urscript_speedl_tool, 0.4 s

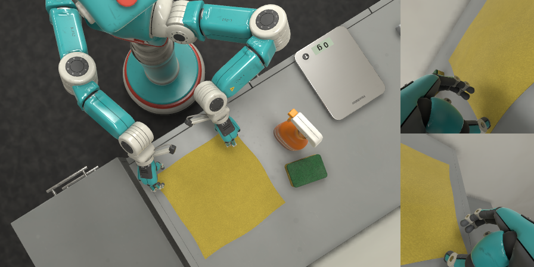R -102 962 -34, 30 95 -6, -12 -2 -99, 32, tips 10 10 82, 16 52 83, 4 52 82, -6 26 44, -14 26 40. L 61 962 72, 2 100 -2, -57 3 82, 31, tips 10 -10 82, 16 -52 83, 4 -51 83, -7 -26 43, -14 -25 39. Camera 1008, 0 100 8, 100 0 0

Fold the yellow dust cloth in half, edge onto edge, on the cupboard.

speedl(in_tool([-0.028, -0.007, 0.065, 0.00, 0.01, 0.00]), a=5) # right
rq_move(124) # right
set_thumb([0.000, 0.000, 0.000]) # right
set_index([0.000, 0.000, 0.000]) # right
set_middle([0.000, 0.000, 0.000]) # right
set_ring([0.000, 0.000, 0.000]) # right
set_little([0.000, 0.000, 0.000]) # right
speedl(in_tool([0.001, 0.005, 0.070, 0.00, 0.00, 0.00]), a=5) # left
rq_move(127) # left
set_thumb([0.000, 0.000, 0.000]) # left
set_index([0.000, 0.000, 0.000]) # left
set_middle([0.000, 0.000, 0.000]) # left
set_ring([0.000, 0.000, 0.000]) # left
set_little([0.000, 0.000, 0.000]) # left
